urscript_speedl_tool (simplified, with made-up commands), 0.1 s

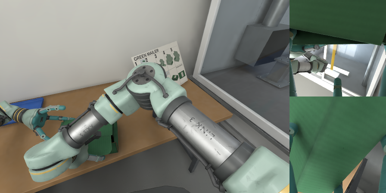R -234 500 290, -8 83 56, 12 57 -82, 142, tips 0 -80 147, 66 38 148, -71 43 146. L -339 450 381, 98 20 -8, -7 61 79, 142, tips 0 82 146, 72 -41 146, -71 -41 146. Base. Camera 566, 0 62 78, 100 0 0

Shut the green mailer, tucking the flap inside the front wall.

right: speedl(in_tool([0.002, -0.044, -0.026, -0.44, -0.01, 0.06]), a=5)
right: rq_move(0)
right: set_thumb([0.000, 0.000, 0.000])
right: set_index([0.013, 0.008, -0.013])
right: set_middle([-0.009, -0.014, -0.008])
left: speedl(in_tool([-0.013, -0.001, -0.015, -0.11, 0.37, -0.14]), a=5)
left: rq_move(0)
left: set_thumb([0.000, 0.000, 0.000])
left: set_index([0.000, 0.000, 0.000])
left: set_middle([0.000, 0.000, 0.000])
set_base([0.000, 0.000, 0.00])
